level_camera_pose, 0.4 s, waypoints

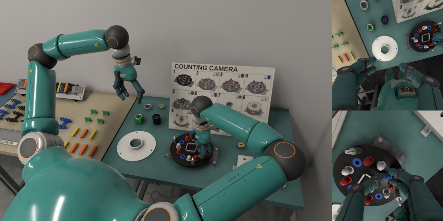R 70 742 600, 0 100 0, 41 0 -91, 3, tips 0 -12 145, 12 9 146, -12 8 146. L -179 528 702, 0 100 0, 82 0 -57, 52, tips 0 35 146, 12 -34 147, -12 -34 147. Base. Camera 789, -6 65 76, 100 9 0
R517685400500600500541500409003t500500500i500500500m500500500 L455632426500600500582500443052t500500500i500500500m500500500 B500500500

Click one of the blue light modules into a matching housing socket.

R517685400501600500542499409011t500495500i500505499m500504500 L455632426500600500582500443051 B500501500
